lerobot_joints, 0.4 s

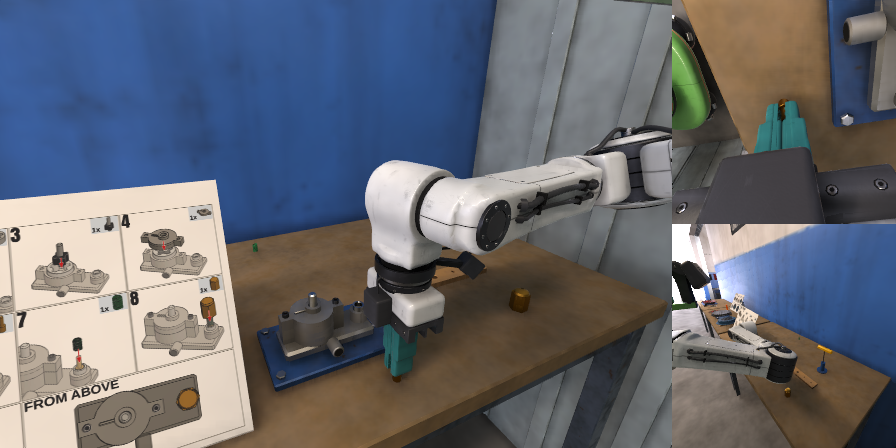R joints 32 74 -104 137 70 -92 11, 652 184 34, -1 0 -100, 100 10 -1, 5. Torso joints 407. Base. Camera 356 364 364, 88 -29 -37, -31 -95 -2
{"j1.pos": 32.4, "j2.pos": 74.4, "j3.pos": -104.1, "j4.pos": 137.0, "j5.pos": 69.6, "j6.pos": -92.0, "j7.pos": 10.7, "grip.pos": 5, "t1.pos": 407.4, "forward.pos": 0.0, "left.pos": 0.0, "turn_left.pos": 0.0}

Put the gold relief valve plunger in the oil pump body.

{"j1.pos": 31.8, "j2.pos": 77.1, "j3.pos": -99.8, "j4.pos": 138.2, "j5.pos": 74.6, "j6.pos": -93.1, "j7.pos": 11.5, "grip.pos": 0, "t1.pos": 408.7, "forward.pos": 0.0, "left.pos": 0.0, "turn_left.pos": 0.0}
